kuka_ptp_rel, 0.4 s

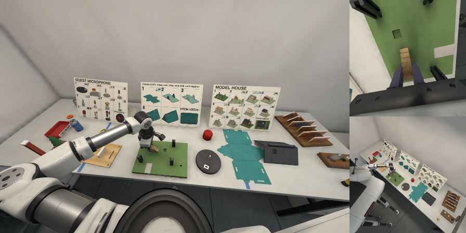R joints -69 91 100 125 95 81 51, 628 45 55, 0 0 -100, -95 30 0, 22. Torso joints 675. Base. Camera 250 -17 650, 70 -15 -70, -21 -98 0

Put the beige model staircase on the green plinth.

PTP_REL {A1 0.07, A2 -0.16, A3 0.31, A4 -0.13, A5 0.25, A6 -0.19, A7 0.01}
GRIP(32.5)
